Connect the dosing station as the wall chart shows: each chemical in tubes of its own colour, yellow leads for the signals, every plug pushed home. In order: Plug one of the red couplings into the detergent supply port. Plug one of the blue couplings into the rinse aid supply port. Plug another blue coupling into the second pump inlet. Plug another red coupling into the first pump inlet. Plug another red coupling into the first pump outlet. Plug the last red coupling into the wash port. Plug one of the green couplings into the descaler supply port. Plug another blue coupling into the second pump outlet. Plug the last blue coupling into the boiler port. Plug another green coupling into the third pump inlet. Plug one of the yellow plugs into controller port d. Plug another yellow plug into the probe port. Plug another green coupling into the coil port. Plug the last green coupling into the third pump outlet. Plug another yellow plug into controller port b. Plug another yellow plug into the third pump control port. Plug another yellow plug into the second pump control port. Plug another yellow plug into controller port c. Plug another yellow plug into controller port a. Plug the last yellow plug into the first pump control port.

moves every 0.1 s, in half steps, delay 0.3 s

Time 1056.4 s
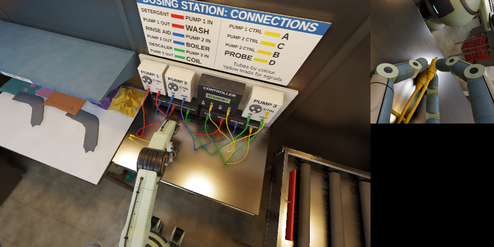C561 R461748317474548416410457503015t500484646i512507645m486509647e465669299

Rt500502499i496498498m503498499
hold
hold
Rm502498499
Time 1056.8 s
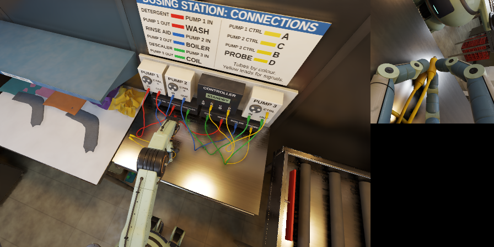C561 R461748317474548416410457503010t500487645i512507645m490506645e465669299

R500502500
hold
Rt500503499i496497498
Ri495496498m503497499
Rt500504498i495496497m504497498
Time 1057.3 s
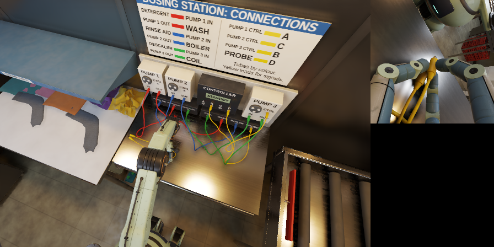C561 R461748317474548417410457503010t500486645i512507645m489507645e465669299

Ri494495497
hold
Ri494496497
hold
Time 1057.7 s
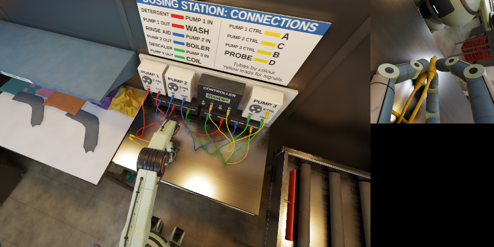C561 R461748317474548416410457503010t500487645i512507645m490506645e465669299

hold
hold
R498492498
R496480498
R492466495502502500500t500503499i496497498m503498499
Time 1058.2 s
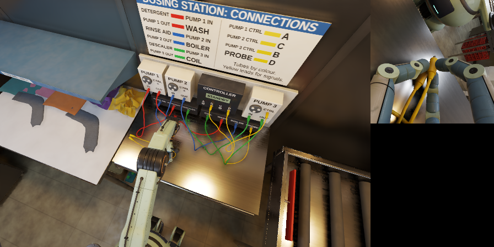C561 R461748317474548416410457503010t500487645i512507645m490507645e465669299

R489454491504504500500t500502499i497497498m502499499
R483434492502508498500
R478420494500516496500
R478422494499524494500i497498498
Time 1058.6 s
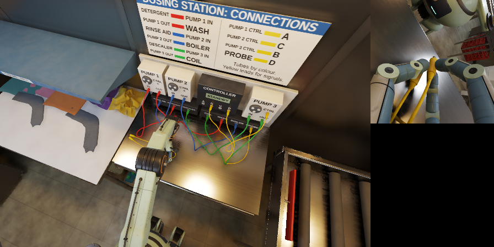C561 R460744316473549417410457503010t500487645i512506645m490506645e464665297

R480430494497532492500t500504499i496497498m503498499
R480442496495536490500i495497497m503497498
R480446498493536489500t500505498i494496497m504497498
R484450497493536489500t500504498i496497498m503498498
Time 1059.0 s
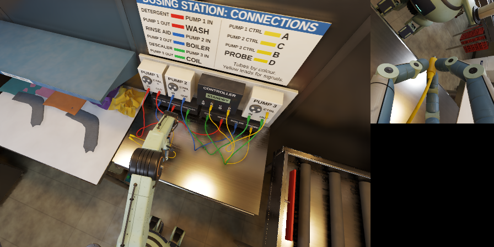C561 R455728315466551421409460513010t500486646i512506645m490506645e464651291

R484448497493536489500t500503499m502499499
R482446498493536491500
R480444500493536493500
R482444502488536495500i497498498
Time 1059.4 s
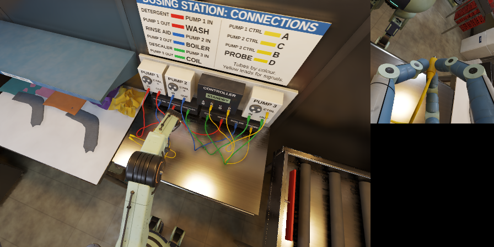C561 R451716314450552431413469539010t500487646i512506645m490506645e466641284

R484450503486536497500
R484452503486536501500
R484450503486534503500
R484452501484534505500
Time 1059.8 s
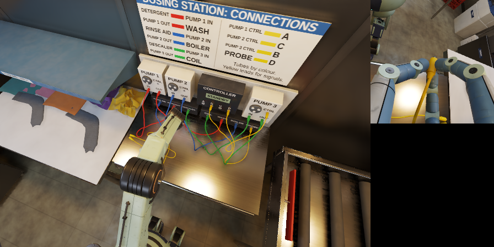C561 R446704315436551443426477563010t500486646i512506645m489506645e466632276

R482452502485534509500
R484452505485534511500
R484452505487534513500
R483450507491534515500
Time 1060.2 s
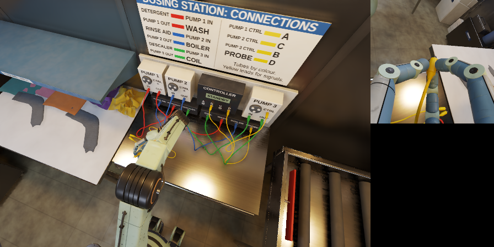C561 R442693316422545457446485583010t500486646i512506645m489506645e467626269

R483446507492534517500
R483444507494532518500
R483446507496532520500
R481450508498532522500
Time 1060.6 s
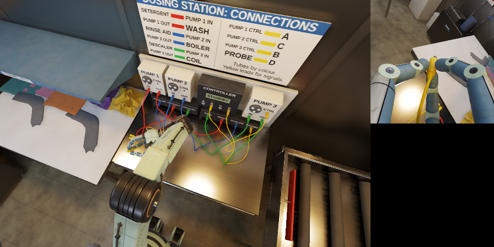C561 R438682317409534475470489595010t500486646i512506645m489506645e467620261

R481450508500532524500t501504498i496497499m502498499
R485452509500530524500i496496498m503497498
R487450509502528524500i496497498m502498498
R487450511504528524500t501503498i497497498m502498499
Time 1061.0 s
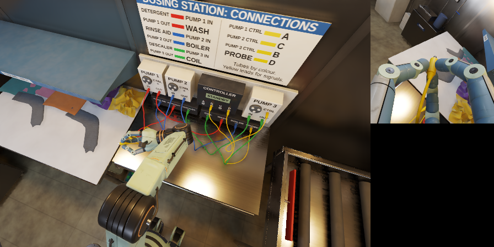C561 R433670320402519498496490599010t500486646i512506645m489506645e465614252

R485450513506528525500
R483446515506530525500
R485440515508528525500m503498498
R485436517510528525500t501504498i496497498m504498498
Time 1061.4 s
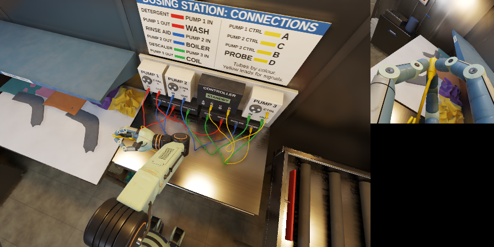C561 R430658323402501519519490598010t500487646i511506645m489506645e461610244

R484432519512528525500t501505498i495496497m505497497
R484428521512526525500
R484424523514526523500
R484420525516526523500m504497498
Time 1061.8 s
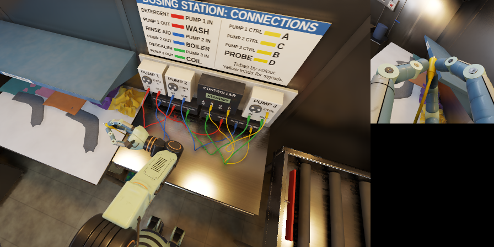C561 R427644327410482539541490590010t500487645i511506645m489506645e457607235

R484416525514524523500
R486408525514522519500
R488404523515522517500
R492408519513520515500
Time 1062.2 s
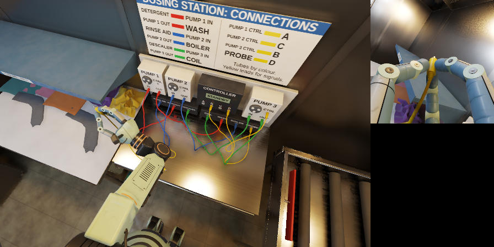C561 R424627332424461553560490579009t500487645i511506645m489506645e453605228

R492414517511516513500
R495424514509512509500
R495440510507508507500
R497456508506506504500
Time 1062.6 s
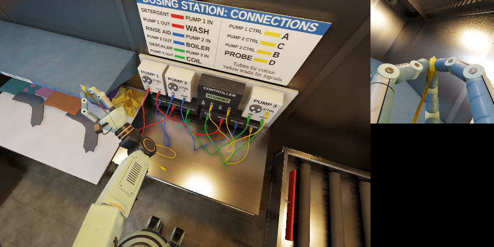C561 R421606338439447559573492568009t500487645i511506645m489506645e452604222

R499468506504504502500t501504498i496497498m503498498
R498482502502502502500t501503499i498498499m502499499
hold
hold
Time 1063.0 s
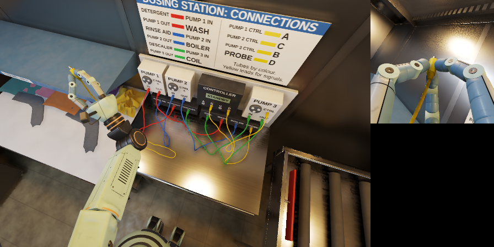C561 R421592340446440559578492562009t500487645i511506645m489506645e452604220

hold
hold
hold
hold
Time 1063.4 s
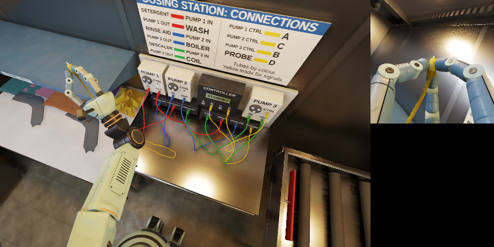C561 R420590341447439559578492562010t500487646i512506645m489506645e452604220

hold
hold
hold
hold
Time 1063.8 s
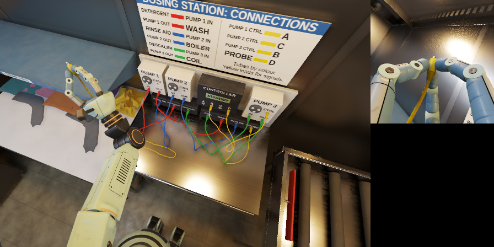C561 R421590341447439559578492562010t500487646i512506645m489506645e452604220

hold
hold
hold
hold
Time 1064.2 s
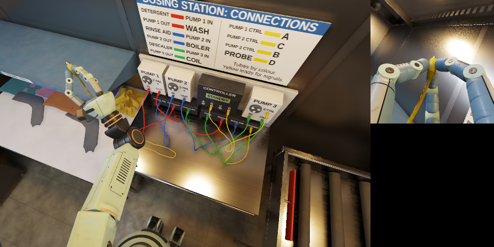C561 R421590341447439559578492562010t500487646i512506645m489506645e452604220

hold
hold
hold
hold
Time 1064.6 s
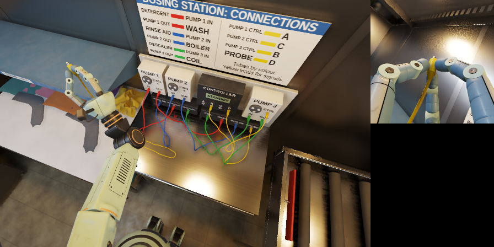C561 R421590341447439559578492562010t500487646i512506645m489506645e452604220

hold
hold
hold
hold
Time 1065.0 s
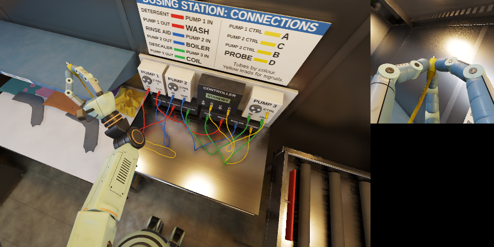C561 R421590341447439559578492562010t500487646i512506645m489506645e452604220

hold
hold
hold
hold
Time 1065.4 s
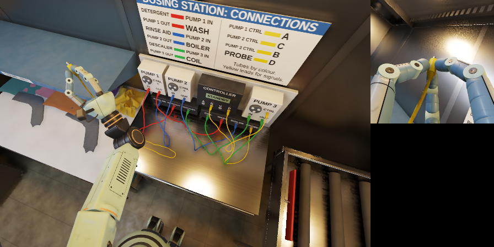C561 R421590341447439559578492562010t500487646i512506645m489506645e452604220

hold
hold
hold
hold
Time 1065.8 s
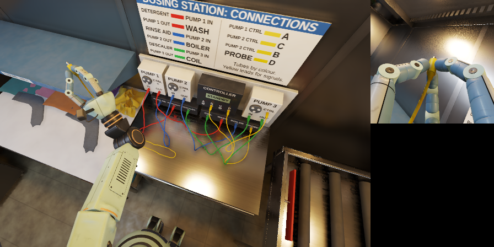C561 R421590341447439559578492562010t500487646i512506645m489506645e452604220

hold
hold
hold
hold
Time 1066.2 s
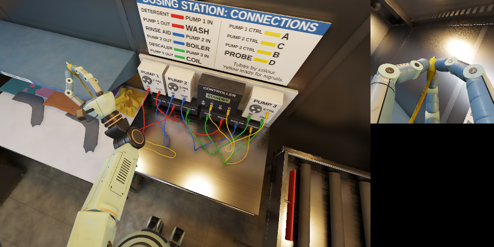C561 R421590341447439559578492562010t500487646i512506645m489506645e452604220

hold
hold
hold
hold
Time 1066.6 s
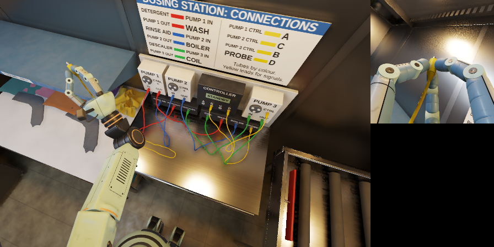C561 R421590341447439559578492562010t500487646i512506645m489506645e452604220

hold
hold
Ri497499499
hold
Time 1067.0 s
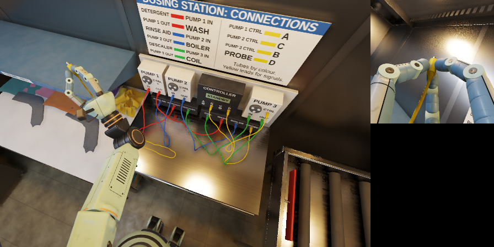C561 R421590341447439559578492562010t500487646i512506645m489506645e452604220

hold
hold
hold
hold
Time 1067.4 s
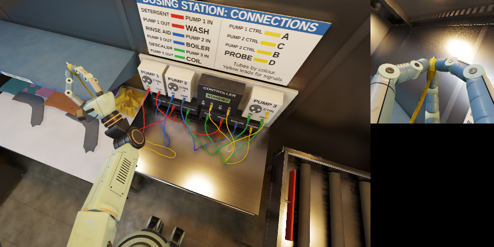C561 R421590341447439559578492562010t500487646i511506645m489507645e452604220

hold
hold
hold
hold
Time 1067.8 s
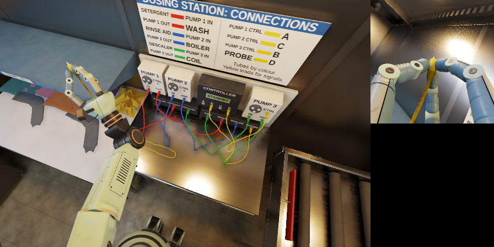C561 R421590341447439559578492562010t500487646i511507645m489507645e452604220

hold
hold
hold
hold
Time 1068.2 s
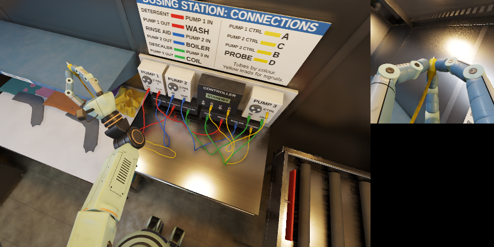C561 R421590341447439559578492562010t500487646i511507645m489507645e452604220

hold
hold
hold
hold
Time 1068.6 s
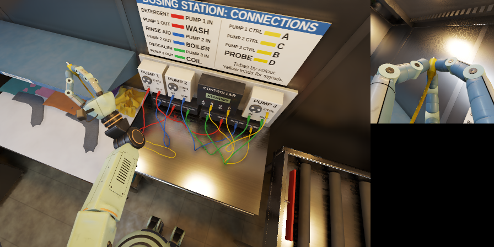C561 R421590341447439559578492562010t500487646i511507645m489507645e452604220

hold
hold
hold
hold
